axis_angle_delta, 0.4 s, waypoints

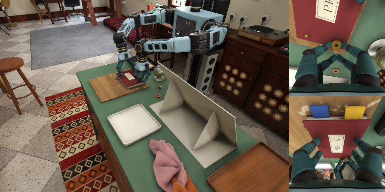R 535 -21 57, -1 40 -92, -100 -3 0, 80, tips 19 -48 131, 19 48 131, -19 48 131, -19 -48 131. L 488 102 52, 0 0 -100, -95 -30 0, 18, tips 19 16 130, 19 -18 131, -19 -6 127, -19 6 127. Base. Camera 892 888 621, -37 -69 -62, -88 47 0

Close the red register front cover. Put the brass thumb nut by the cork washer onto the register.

right position: 0.0 0.0 -0.7; rotation: 0.92 0.37 -0.08 0.4; gripper: 5.9; thumb: 0.0 0.6 0.0; index: 0.0 -1.0 0.0; middle: 0.0 -0.9 0.0; ring: 0.0 0.9 0.1
left position: 1.8 -0.4 -0.1; rotation: 0.00 0.00 -1.00 51.7; gripper: 2.0; thumb: 0.0 0.3 0.0; index: 0.0 -0.3 0.0; middle: 0.0 -0.2 0.0; ring: 0.0 0.2 0.0
base: 0.0 0.0 0.0
